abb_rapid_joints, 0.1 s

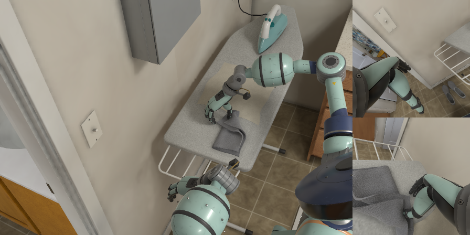R joints -44 113 33 95 118 -49 -26, 530 -415 903, -11 -9 -99, 78 61 -14, 46, tips 15 16 125, 21 77 125, 4 77 126, -13 78 122. L joints 123 32 -90 126 -95 90 -85, 426 52 1061, 0 0 -100, -100 0 0, 96, tips 15 12 123, 21 -106 124, 4 -106 125, -13 -107 122. Torso joints 302. Camera 117 577 2097, 36 -57 -74, -89 -45 -8
T_ROB_R: MoveAbsJ [-43.5,112.8,33.5,95.4,117.5,-49.0,-25.9], vmax, fine, tool0;
T_ROB_R: g_MoveTo 46.0;
T_ROB_R: Set_thumb [14.9,16.2,124.6];
T_ROB_R: Set_index [21.4,77.3,125.4];
T_ROB_R: Set_middle [4.2,77.0,125.6];
T_ROB_R: Set_ring [-12.8,77.7,121.8];
T_ROB_L: MoveAbsJ [122.5,31.7,-90.1,126.3,-95.3,90.4,-85.4], vmax, fine, tool0;
T_ROB_L: g_MoveTo 96.0;
T_ROB_L: Set_thumb [15.0,12.0,123.1];
T_ROB_L: Set_index [21.1,-105.6,124.2];
T_ROB_L: Set_middle [4.0,-106.2,125.3];
T_ROB_L: Set_ring [-12.6,-106.9,121.5];
Set_torso [302.2];

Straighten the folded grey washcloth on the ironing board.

T_ROB_R: MoveAbsJ [-44.5,113.1,33.4,95.3,117.6,-48.0,-26.1], vmax, fine, tool0;
T_ROB_R: g_MoveTo 46.5;
T_ROB_R: Set_thumb [15.0,15.9,124.7];
T_ROB_R: Set_index [21.3,77.5,125.4];
T_ROB_R: Set_middle [4.2,77.5,125.8];
T_ROB_R: Set_ring [-12.7,77.8,121.8];
